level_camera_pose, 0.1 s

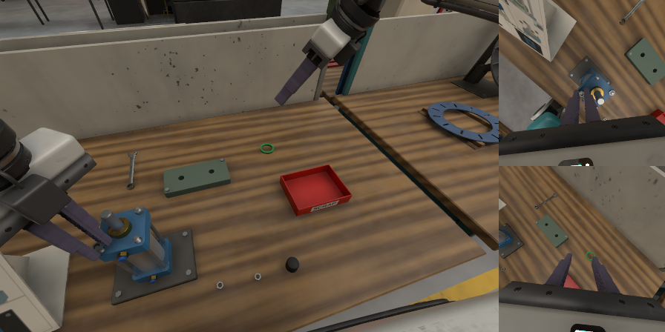R 89 238 446, -42 87 27, 55 0 84, 50. L -229 303 117, 0 100 0, 34 0 94, 12. Base. Camera 499, 0 74 67, 100 0 0
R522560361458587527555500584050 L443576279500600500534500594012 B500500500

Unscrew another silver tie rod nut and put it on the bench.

L443576279500600500533500595000
